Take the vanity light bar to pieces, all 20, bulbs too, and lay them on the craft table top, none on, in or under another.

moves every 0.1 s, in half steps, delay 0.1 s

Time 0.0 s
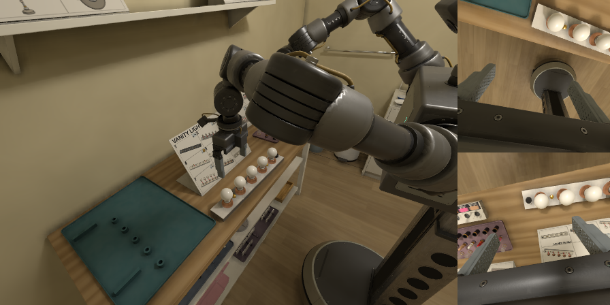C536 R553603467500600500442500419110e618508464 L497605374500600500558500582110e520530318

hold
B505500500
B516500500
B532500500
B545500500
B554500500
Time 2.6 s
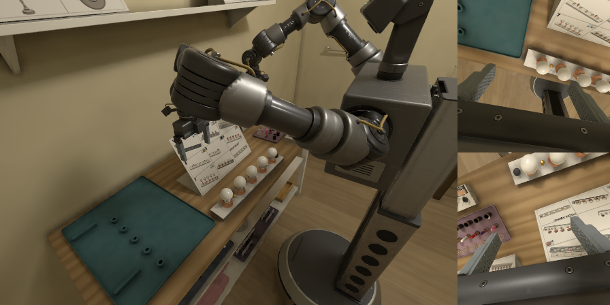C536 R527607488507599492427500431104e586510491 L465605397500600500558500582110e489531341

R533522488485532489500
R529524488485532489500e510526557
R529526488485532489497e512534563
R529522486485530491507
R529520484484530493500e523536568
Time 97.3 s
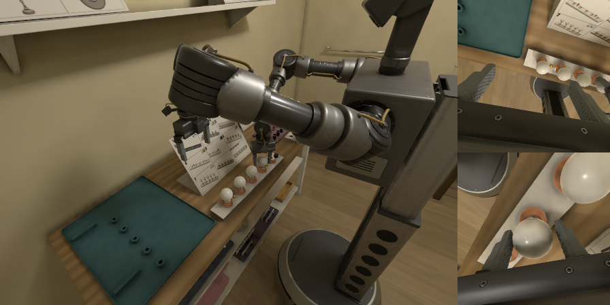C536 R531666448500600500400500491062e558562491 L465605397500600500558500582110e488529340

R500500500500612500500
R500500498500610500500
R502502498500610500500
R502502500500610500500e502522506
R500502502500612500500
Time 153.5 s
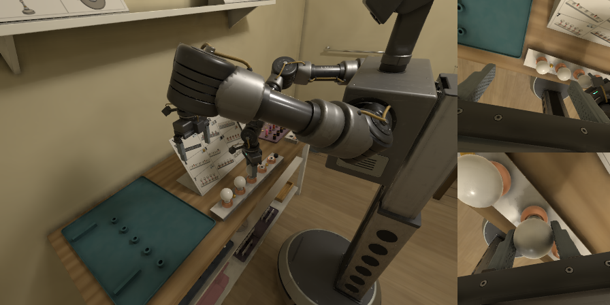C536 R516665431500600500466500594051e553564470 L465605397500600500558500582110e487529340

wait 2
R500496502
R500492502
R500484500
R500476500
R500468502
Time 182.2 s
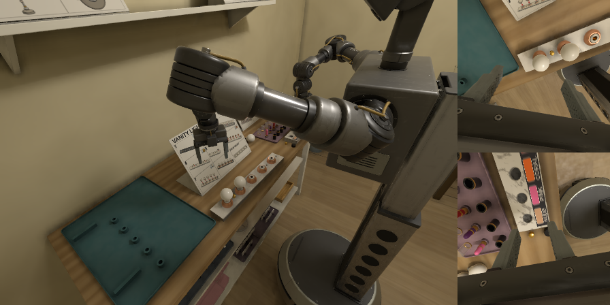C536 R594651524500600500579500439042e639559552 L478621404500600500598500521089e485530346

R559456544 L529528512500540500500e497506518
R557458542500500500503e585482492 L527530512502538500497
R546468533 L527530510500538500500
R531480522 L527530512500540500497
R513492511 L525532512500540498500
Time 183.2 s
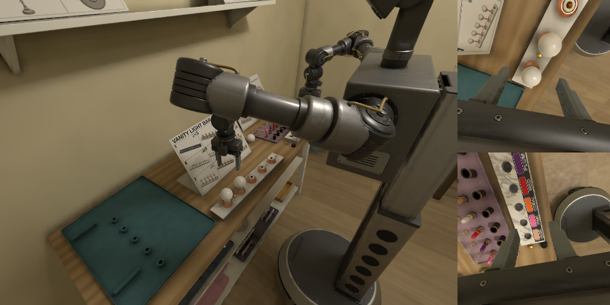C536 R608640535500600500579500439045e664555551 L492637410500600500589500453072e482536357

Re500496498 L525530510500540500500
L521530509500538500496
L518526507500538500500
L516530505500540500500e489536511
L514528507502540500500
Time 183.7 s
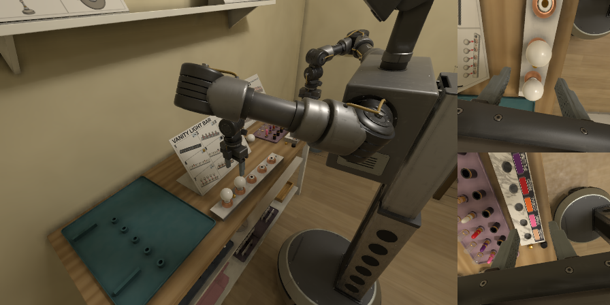C536 R608640535500600500579500439045e664554550 L498645412500600500567500426068e482540364

L512530505500538500500
L512528505500538500500
L514528503500534500503
L510520503500526500500
L506512502500520500500
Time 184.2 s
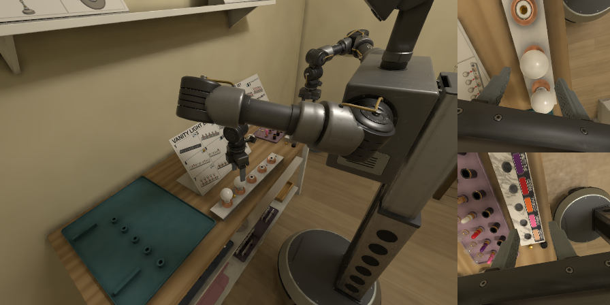C536 R608640535500600500579500439045e664554550 L501652414500600500539500408068e480548367

L502506502500524500497
L500504502500536500500
L500502502500562500500
L500500500502588500500
L500498500502604500500e496510494
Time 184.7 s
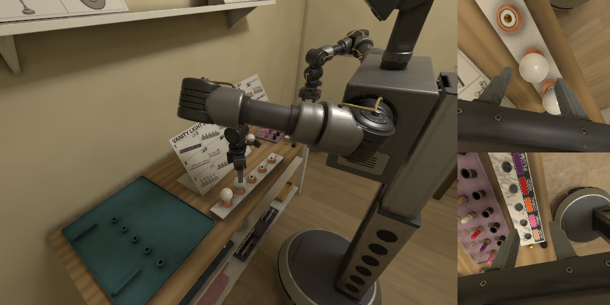C536 R608640535500600500579500439045e664554550 L501653414500600500503500400066e480549369

L500498500500610500500
L500500500500612500500
L500500500500614500500
L500498500500614500500e504488504
L500500500500614500500
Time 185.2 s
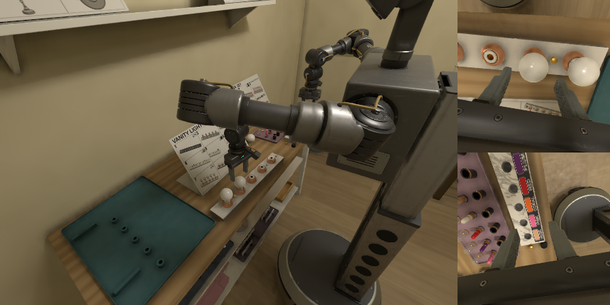C536 R608640535500600500579500439045e663554551 L501653414500600500419500442066e480550368

L500500500500612500500e498510496
L500498500500612500500
L500500498500614500500
L500500498500614500500
L502500500500614500500
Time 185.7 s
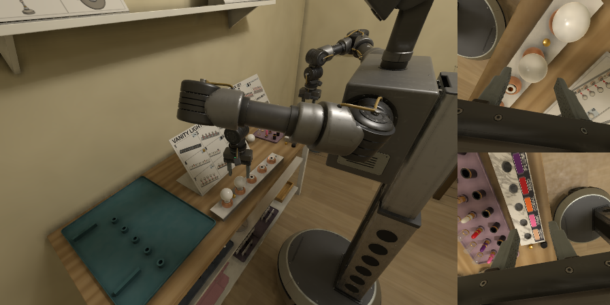C536 R608640535500600500579500439045e664554551 L501653414500600500407500537066e480550368

L500500500500614500500e504488506
L500502500500610500500e500500500
L500500500500600500500e496512494
L500500500500576500500
L500500500500552500500
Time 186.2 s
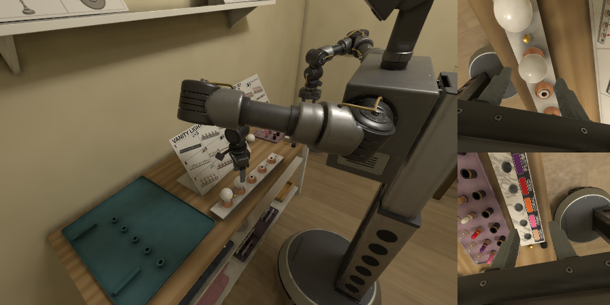C536 R608640535500600500579500439045e664554551 L501653414500600500475500597066e480550368

L502500502500528500500
hold
hold
hold
L500500498
hold
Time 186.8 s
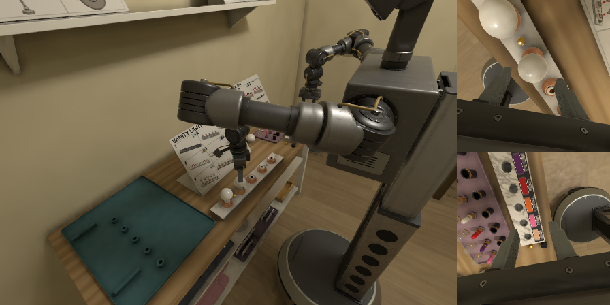C536 R608640535500600500579500439045e664554551 L502653415500600500492500600066e480550368

hold
L500506500500502500500
L500512498500504500500
L498522498500510500500
L496532496500514500503
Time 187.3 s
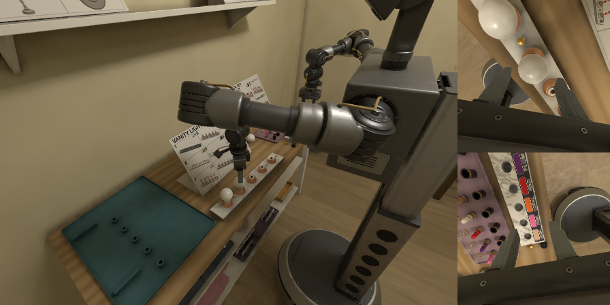C536 R608640535500600500579500439045e664554551 L502654414500600500493500600066e480551368

L496538496500516500500
L498540496500516500500
L500538500500516500496
L504536500500514500500
L502526500500512500500
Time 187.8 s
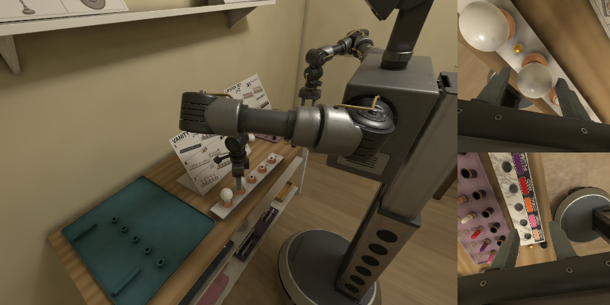C536 R608640535500600500579500439045e664554551 L501663414500600500506500600065e479558370

L500516500500508500500
L498508500
hold
L500500498500500500503
hold
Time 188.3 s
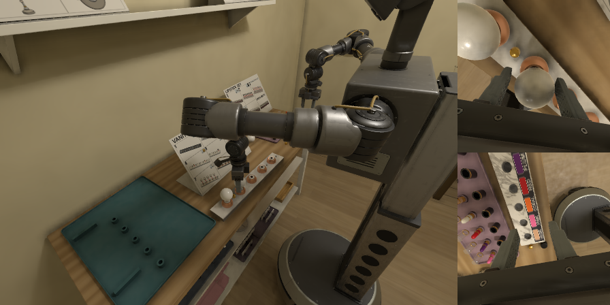C536 R608640535500600500579500439045e664554551 L501668414500600500513500599065e479561371

L502500500500500500496
hold
hold
L500498500500500500506
hold
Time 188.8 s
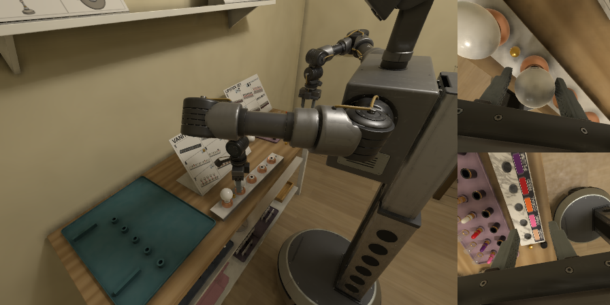C536 R608640535500600500579500439045e664554551 L501668414500600500513500599064e479561371

hold
L500500500500500500496
hold
hold
L500500498500500500496
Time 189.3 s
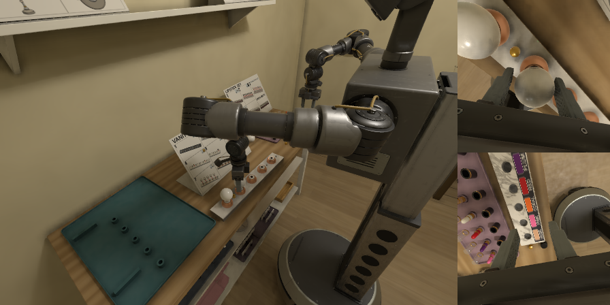C536 R608640535500600500579500439045e664554551 L501667414500600500513500599060e479561371

hold
L500500500500500500496
L500500500
L500500500500500500496
hold
L500500500500500500496
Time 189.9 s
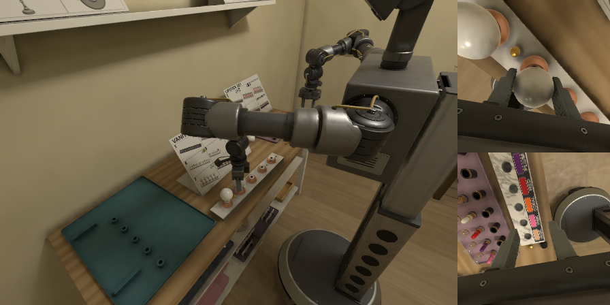C536 R608640535500600500579500439045e664554551 L501667414500600500513500599051e479561371

L500500498500498500500
L500500498500486500500
L500500498500468500500
L500500498500438500500
L500500498500412500500
L500498498500398500500
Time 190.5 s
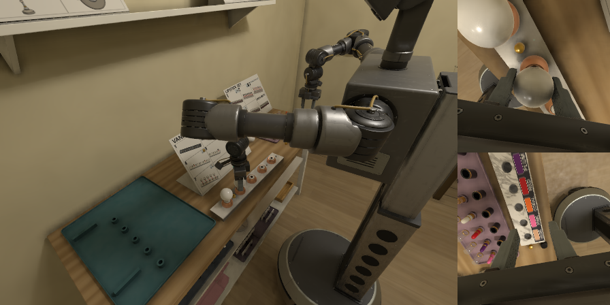C536 R608640535500600500579500439045e664554550 L501667414500600500483500599051e479562370

L498498500500392500500
L500498500500390500500
L500498500500390502500
L498498500500390502500
L498500502502392502500
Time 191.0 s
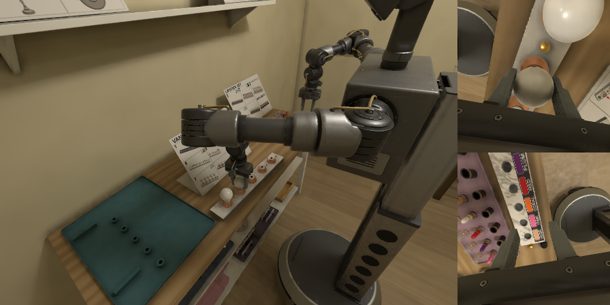C536 R608640535500600500579500439045e664554551 L502667414500600499410501543051e478566368

L496500502502392502500
L496500502500390502500
L496500500500388502500
L496500500500388502500
L496500498500392502500
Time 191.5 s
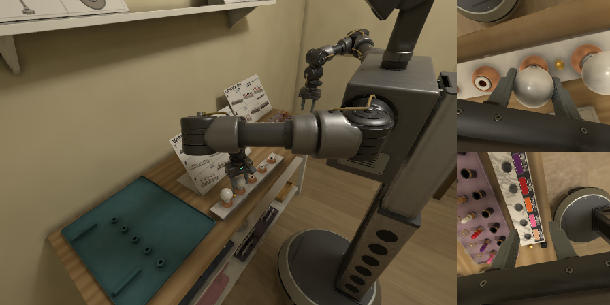C536 R608640535500600500579500439045e664554550 L502667414501600500413501451051e478570365

L498500498498392502500
L498500498498390502500
L496500498498390502500
L496500498498392500500
L498500498498390500500
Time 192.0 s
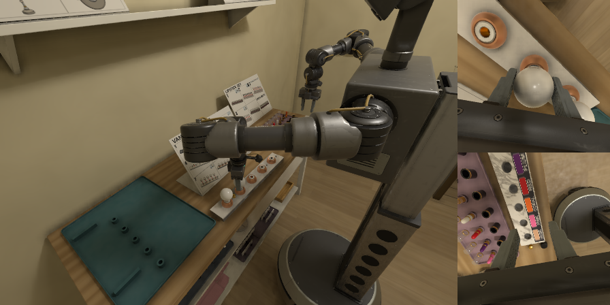C536 R608640535500600500579500439045e664554551 L501667414500600501490501400051e478574364

L500500500498392500500
L500500500498390500500
L500500500500390500500
L500500500500392500500
L500500500500392500500
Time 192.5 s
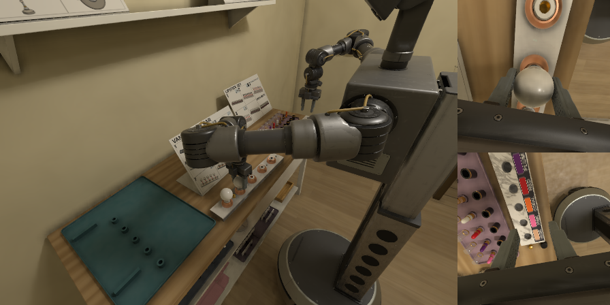C536 R608640535500600500579500439045e664554551 L501667414500600500576500435051e478577363

L500500498500390500500
L500500498500390500500
L500500498500392500500
L500500500500394500500
L500500500500402500500
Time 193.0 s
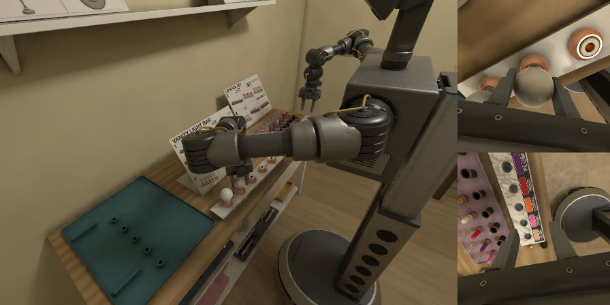C536 R608640535500600500579500439045e664554551 L501667414500600500597500525051e478581362

L500500500500426500500
L500500500500450500514
L500500500500474500511
hold
hold
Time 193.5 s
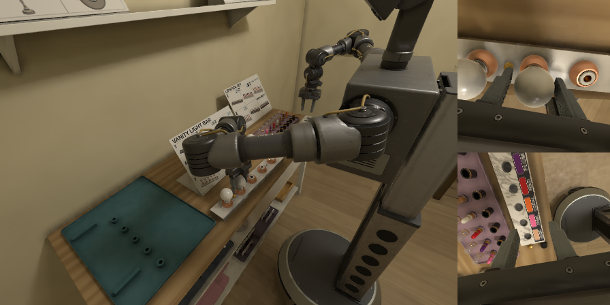C536 R608640535500600500579500439045e664554551 L501667414500600500573500568062e478583362

L500500498500502500500
L500500498500514500500
L500500500500532500500
L500500500502560500500
L500500500502584500500
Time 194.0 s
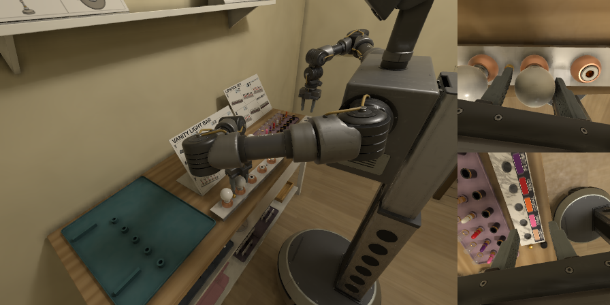C536 R608640535500600500579500439045e664554551 L501667414500600500583500556062e478583362

L500500498500600500500
L500500498500608500500
L500498500500610500500
L500498500500610500500
L500498500500610500500
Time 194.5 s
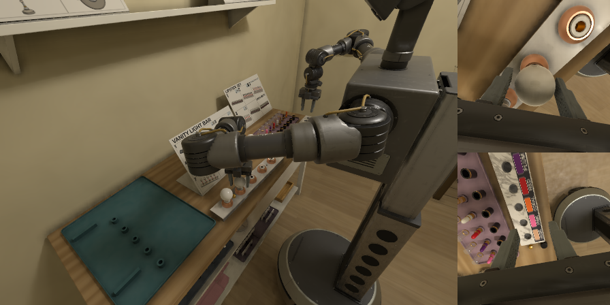C536 R608640535500600500579500439045e664554551 L501667414500600500595500470062e478582361

L500500500500608500500
L500500500500608500500
L500500500500608500500
L500500500500608500500
L500500500502608500500
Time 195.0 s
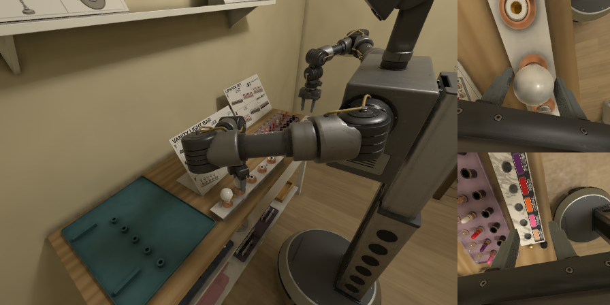C536 R608640535500600500579500439045e664554551 L501667414500600500530500405062e478580362

L500500500502610500500
L502500500500610500500
L502500500500608502500
L500498500500610500500
L500500498500610500500
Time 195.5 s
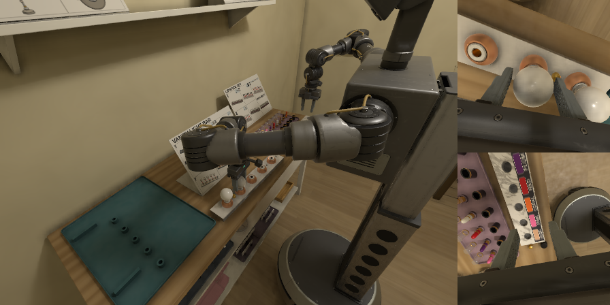C536 R608640535500600500579500439045e664554551 L502667414500600500439500421062e478579362

L500500498500608500500
L500500500500610500500
L500498500500608500500
L500500500500610500500
L500500500500610500500
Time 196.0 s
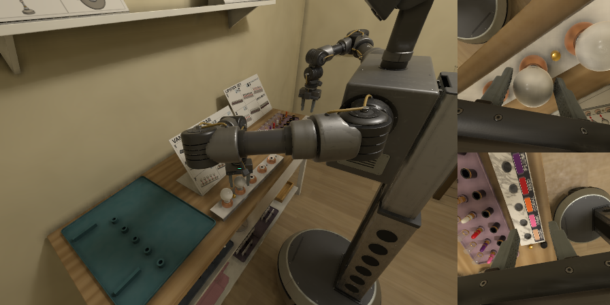C536 R608640535500600500579500439045e664554551 L502667414500600500400500505062e478578363

L500500500500610500500
L500500500500610498500
L500500500500608498500
L500498500500608500500
L500498498500604500500
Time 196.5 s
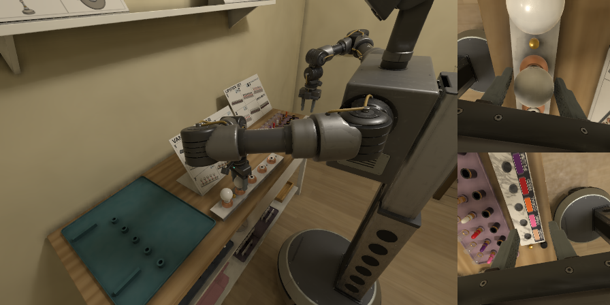C536 R608640535500600500579500439045e664554551 L501667414500600500447500585062e478576363

L500498498500598500500
L500500500500574500500
L500500502500550500500
L500500502500524500500
L500500500
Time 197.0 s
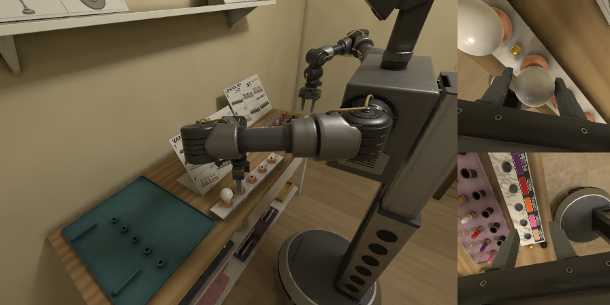C536 R608640535500600500579500439045e664554551 L501667414500600500511500599062e478575364

L500500498500502500500
hold
hold
hold
L500500500500498500496
hold
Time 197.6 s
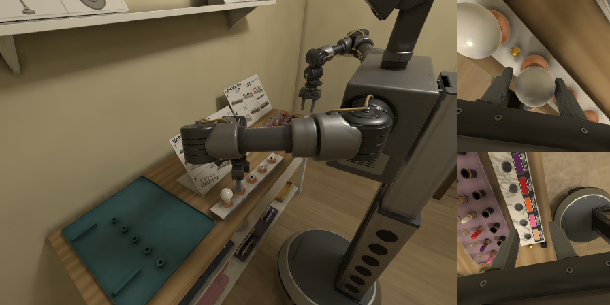C536 R608640535500600500579500439045e664554551 L501667414500600500513500599062e478575364

hold
L500500500500500500496
hold
L502500500500500500496
hold
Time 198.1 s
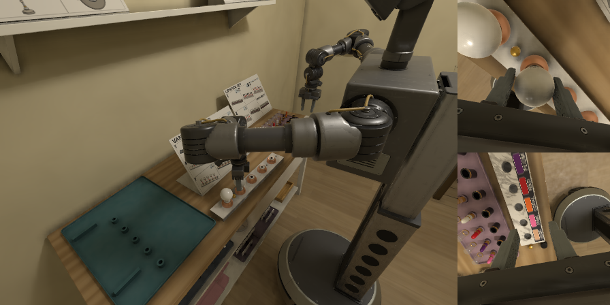C536 R608640535500600500579500439045e664554551 L501667414500600500512500599052e478575364

L500500500500500500496
hold
L500500500500500500496
L500500500502492500500
L500500500502478500500
L500500500500454500500
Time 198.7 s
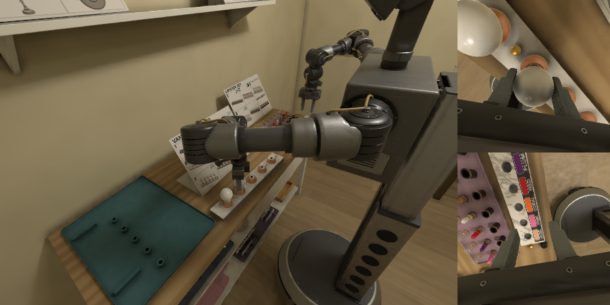C536 R608640535500600500579500439045e664554551 L501667414500600500509500600051e478575364

L498498500500428500500
L498498500500406500500
L498498500500396500500
L500498502502392500500
L498498502502390502500
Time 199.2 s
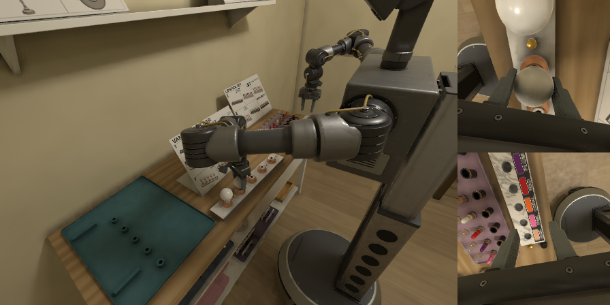C536 R608640535500600500579500439045e664554551 L501667414501600499441501581051e478577363

L498498502502390502500
L498498500500390502500
L498498500500392502500
L498500500500390502500
L498500500502390502500
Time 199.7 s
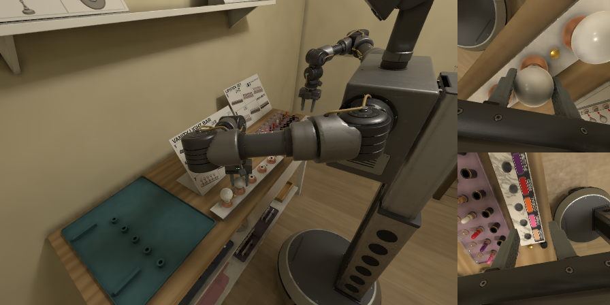C536 R608640535500600500579500439045e664554551 L502666414501600499400501497051e478580362

L498498500500390502500
L498500498500390502500
L498500498498392502500
L498500498498392502500
L498500498498390502500
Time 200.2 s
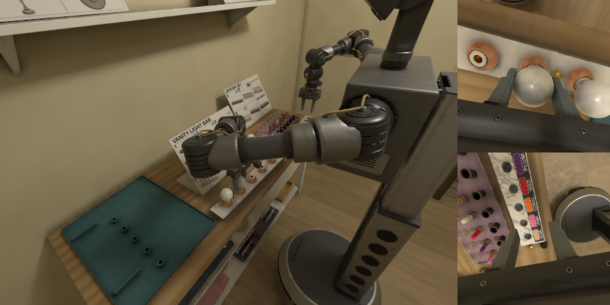C536 R608640535500600500579500439045e664554551 L502666414501600501445501416051e478583361

L498500498498390502500
L498500498498390500500
L498500498498392500500
L500500498498390500500
L500500498498390500500
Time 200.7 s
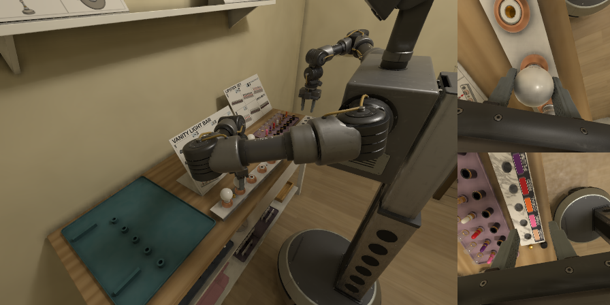C536 R608640535500600500579500439045e664554551 L501666414500600501538500407051e479586360

L500500498498392500500
L500500496500392500500
L500500498500390500500
L500500498500392498500
L500500500498390498500
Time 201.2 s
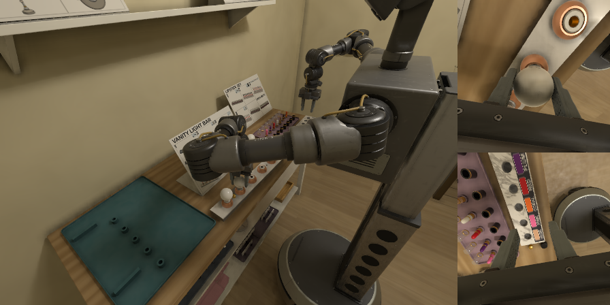C536 R608640535500600500579500439045e664554551 L501666414500600500597501477051e479586360

L500500500500392500500
L500500500500394500500
L500500500500412500500
L500500498500438500500
L500500498500464500515
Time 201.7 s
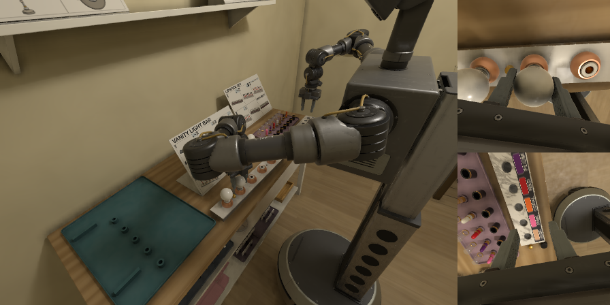C536 R608640535500600500579500439045e664554551 L501666414500600500581500559051e479585361

L500500498500484500511
hold
hold
L500500500500508500500
L500500500500522500500
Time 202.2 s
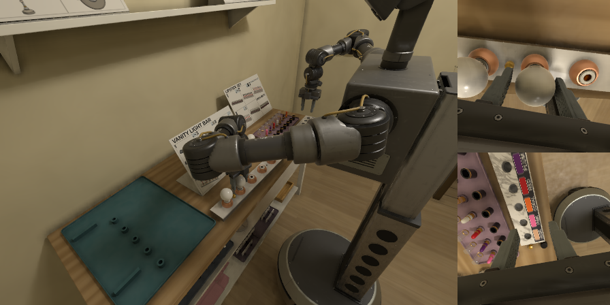C536 R608640535500600500579500439045e664554551 L501666414500600500574500568062e479585361

L500498500500546500500
L502498500500574500500
L500500500500594500500
L500500500500602500500
L498500500500606500500
